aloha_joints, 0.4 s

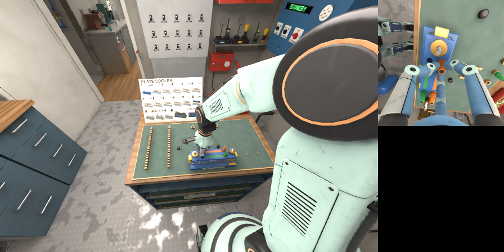R joints -16 15 124 -1 37 34, 373 110 116, 0 0 -100, 96 -28 0, 8, tips 0 -11 145, 12 7 145, -11 5 146. Torso joints 321. Base. Head -5 49. Camera 45 203 680, 66 -5 -75, -8 -100 0
[-0.285, 0.262, 2.168, -0.026, 0.643, 0.587, 0.06, 0.000, -0.011, 0.145, 0.012, 0.007, 0.145, -0.011, 0.005, 0.146, 0.321, 0.000, 0.000, 0.000, -0.080, 0.849]

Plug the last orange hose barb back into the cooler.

[-0.283, 0.251, 2.167, -0.023, 0.656, 0.584, 0.00, 0.000, -0.001, 0.140, -0.004, -0.001, 0.137, 0.005, -0.002, 0.137, 0.321, 0.000, 0.000, 0.000, -0.080, 0.849]
